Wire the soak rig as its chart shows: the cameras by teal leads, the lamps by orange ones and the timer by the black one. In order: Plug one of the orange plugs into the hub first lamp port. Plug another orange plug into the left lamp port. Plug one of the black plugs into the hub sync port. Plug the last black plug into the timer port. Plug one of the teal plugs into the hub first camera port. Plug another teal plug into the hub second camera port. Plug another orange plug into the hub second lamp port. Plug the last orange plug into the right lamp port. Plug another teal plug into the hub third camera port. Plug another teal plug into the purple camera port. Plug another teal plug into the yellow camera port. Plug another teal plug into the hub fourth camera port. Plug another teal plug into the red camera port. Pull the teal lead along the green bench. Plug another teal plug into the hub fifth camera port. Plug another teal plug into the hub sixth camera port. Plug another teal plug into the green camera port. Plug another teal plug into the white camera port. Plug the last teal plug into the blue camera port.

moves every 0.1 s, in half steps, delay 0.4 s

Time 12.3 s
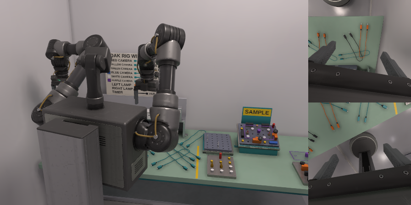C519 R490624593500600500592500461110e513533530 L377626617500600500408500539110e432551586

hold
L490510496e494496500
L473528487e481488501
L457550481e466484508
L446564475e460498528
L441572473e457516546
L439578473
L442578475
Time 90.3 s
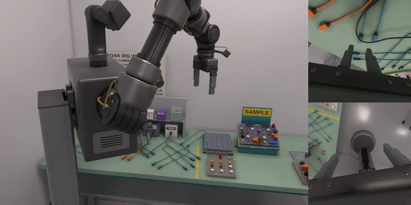C519 R548583525500600500536500407110e519492464 L486703633518591463590500543030e497598622

L506528489
L501530497
L499530503e491528495
L497526508e491528493
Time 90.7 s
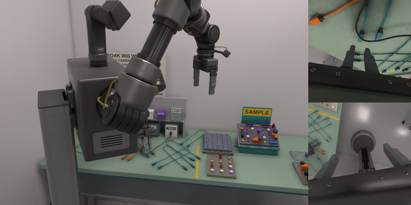C519 R548583525500600500536500407110e519492464 L490710625518591463590500544023e500602617

L494520511e487526499
L491514515e484518504
L490508517
hold
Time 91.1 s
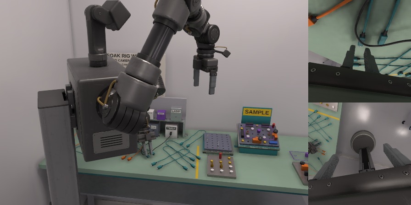C519 R548583525500600500536500407110e519492464 L490716625518591463590500544023e498608616

L496502506
hold
L500500500500498500477
hold
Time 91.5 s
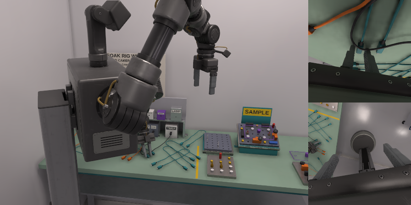C519 R548583525500600500536500407110e519492464 L489718628518591463590500544023e495610618

hold
hold
hold
hold
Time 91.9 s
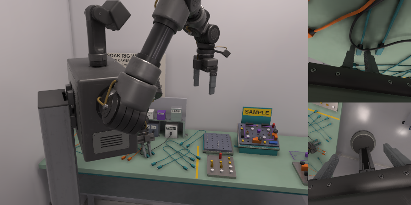C519 R548583525500600500536500407110e519492464 L489718628518591463589500545017e495610618

L505488476500504500500
L511476454500506500500
L515466442501506502500
L513458443501508502500
L506440456503512501500
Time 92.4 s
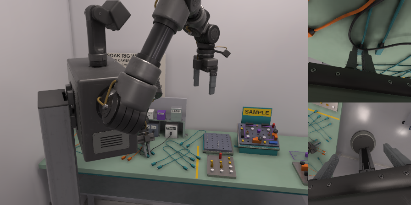C519 R548583525500600500536500407110e519492464 L489718628518591464589500545012e496610617

L496426476503516501500
L490412496505520502500e533426486
L483406507506522504500e525412498
L481404512506522504500e520408500
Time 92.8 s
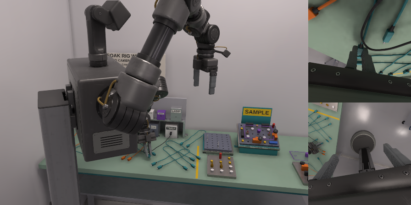C519 R548583525500600500536500407110e519492464 L491711617516592464592500540012e507603608

L482402514506524504500e511402506
L483402516505524502500e509404501
L482402520507526501500
L481406523507526501500e506412489
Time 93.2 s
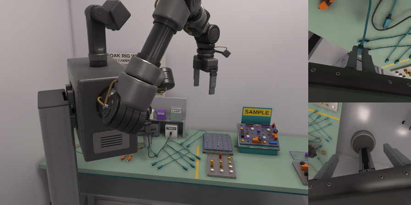C519 R548583525500600500536500407110e519492464 L489693617510593466596499528012e512587606

L483402527508528503500e496404491
L482406529507528501500e495408489
L483406531509528501500
L485406532509528501500
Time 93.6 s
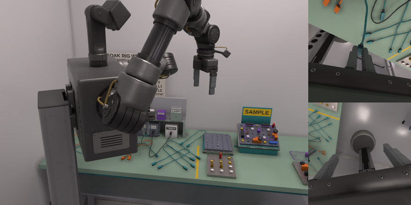C519 R548583525500600500536500407110e519492464 L485674620504595469599499511012e514568605

L485406532509530501500
L485408532508530499500
L484408535508530499500
L485406537510530498500
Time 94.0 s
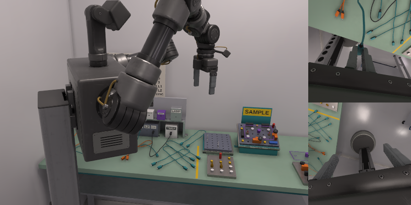C519 R548583525500600500536500407110e519492464 L482655626498597475600500492012e513552602

L485406537510530498500
L486408534507528497500
L485406532507530497500e473436483
L486408530509530496500e468432481
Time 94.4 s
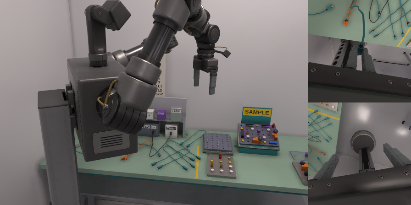C519 R548583525500600500536500407110e519492464 L479636633494598482596500471012e511539597

L486406530509530496500e458420477
L485404526508530494500e454422478
L487402525508532494500e457432479
L486402523508532494500
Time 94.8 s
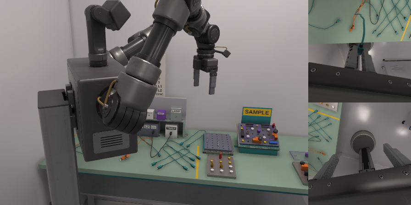C519 R548583525500600500536500407110e519492464 L477617640494599489588500452012e506526594

L487404521508532492500
L488404518506532493500e442438481
L489404515506532493500e430432477
L486400514507530491500
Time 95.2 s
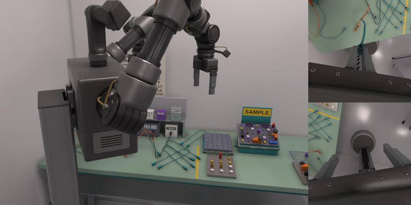C519 R548583525500600500536500407110e519492464 L474598645496600496575500434012e497512590

L488400512507530491500e422440480
L489400511507532491500e414440482
L489400511504532490500e410448488
L489402509504532490500e405456496
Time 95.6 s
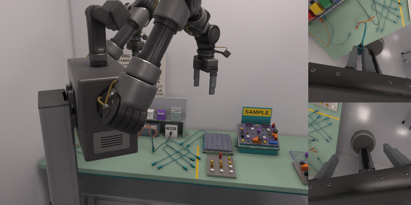C519 R548583525500600500536500407110e519492464 L472579649501600501559500419012e485500585

L489404511504532490500e392458500
L490416508502528490500e393466504
L492430506501522493500
L495460504502512495500
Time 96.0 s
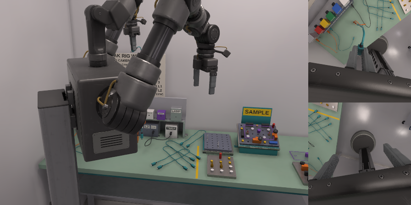C519 R548583525500600500536500407110e519492464 L469558651508600504540500408012e467489583

L501484502501506497500
hold
hold
hold
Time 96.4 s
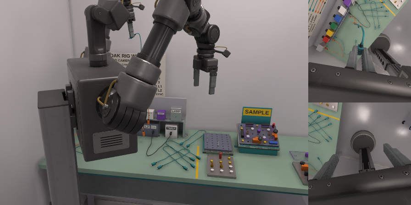C519 R548583525500600500536500407110e519492464 L467543653514599504523500403012e450484584

hold
hold
L496500500
L497500499
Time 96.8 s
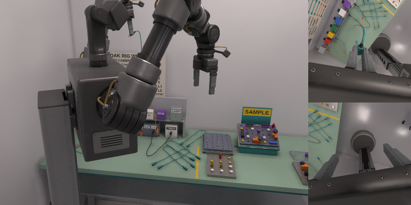C519 R548583525500600500536500407110e519492464 L468542653515599504522500402012e449484585

hold
hold
hold
hold
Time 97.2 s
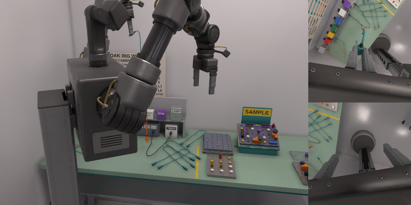C519 R548583525500600500536500407110e519492464 L467542653515599504522500402012e450484585

hold
hold
hold
hold
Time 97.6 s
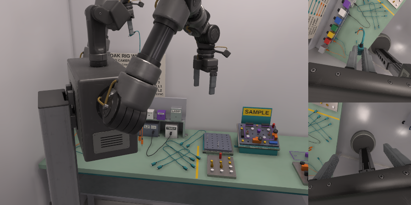C519 R548583525500600500536500407110e519492464 L467542653515599504522500402012e450484584

hold
hold
hold
hold
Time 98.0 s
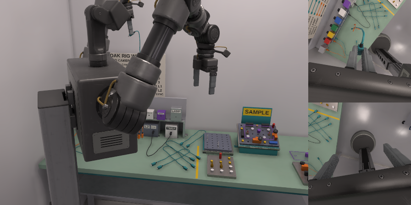C519 R548583525500600500536500407110e519492464 L467542653515599504522500402012e450484584

hold
hold
hold
hold
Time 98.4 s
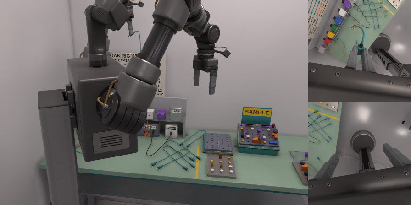C519 R548583525500600500536500407110e519492464 L467542653515599504522500402012e450484584

hold
hold
hold
hold
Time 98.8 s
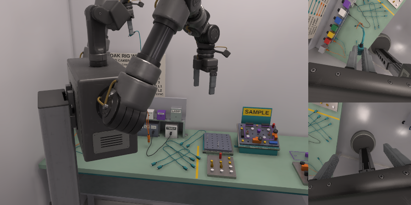C519 R548583525500600500536500407110e519492464 L467542653515599504522500402012e450484584

hold
hold
hold
hold
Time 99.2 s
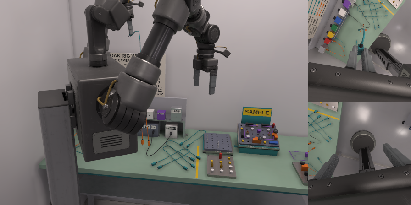C519 R548583525500600500536500407110e519492464 L467542653515599504522500402012e450484584

hold
hold
hold
hold
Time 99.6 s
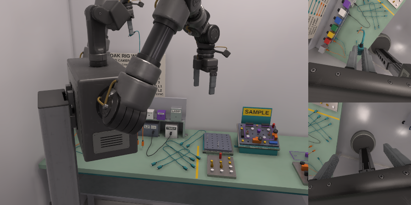C519 R548583525500600500536500407110e519492464 L467542653515599504522500402012e450484584

hold
hold
hold
hold
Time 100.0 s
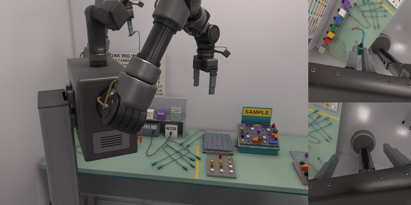C519 R548583525500600500536500407110e519492464 L467542653515599504522500402012e450484584

hold
hold
hold
hold
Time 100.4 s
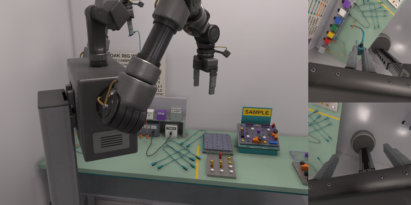C519 R548583525500600500536500407110e519492464 L467542653515599504522500402012e450484584

hold
hold
hold
hold
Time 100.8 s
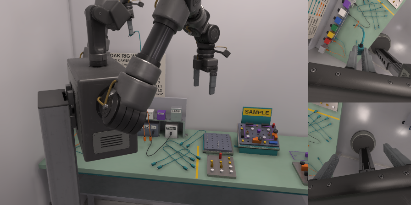C519 R548583525500600500536500407110e519492464 L467542653515599504522500402012e450484584

hold
hold
hold
hold
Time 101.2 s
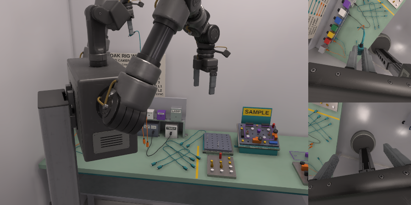C519 R548583525500600500536500407110e519492464 L467542653515599504522500402012e450484584

hold
hold
hold
hold
